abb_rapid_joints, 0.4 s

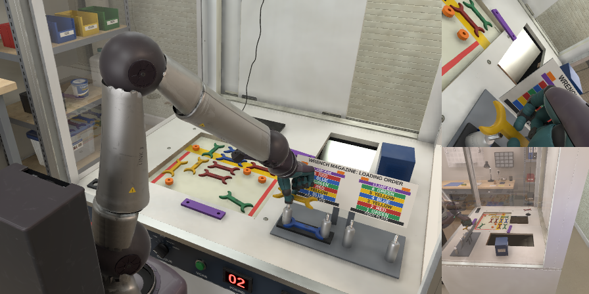R joints 34 10 -1 118 45 16 -78, 460 -222 97, 4 -23 -97, 100 -1 4, 3, tips 18 33 107, 18 58 108, 7 45 63, -10 43 56, -22 41 51. Torso joints 605. Base. Camera -337 -417 693, 78 40 -49, 46 -89 1
MoveAbsJ [33.6,10.1,-0.6,118.3,45.4,16.3,-77.5], vmax, fine, tool0;
g_MoveTo 3.3;
Set_thumb [17.5,33.2,106.7];
Set_index [18.2,58.3,108.1];
Set_middle [6.6,44.7,63.3];
Set_ring [-10.1,42.5,56.2];
Set_little [-21.7,41.1,51.4];
Set_torso [604.6];
Set_base [0.0,0.0,0.0];

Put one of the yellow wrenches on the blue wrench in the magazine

MoveAbsJ [36.6,14.0,-2.9,114.6,52.3,19.8,-88.1], vmax, fine, tool0;
g_MoveTo 0.0;
Set_thumb [17.5,39.7,103.2];
Set_index [19.8,51.7,105.1];
Set_ring [-10.6,42.4,56.3];
Set_little [-21.5,41.6,51.4];
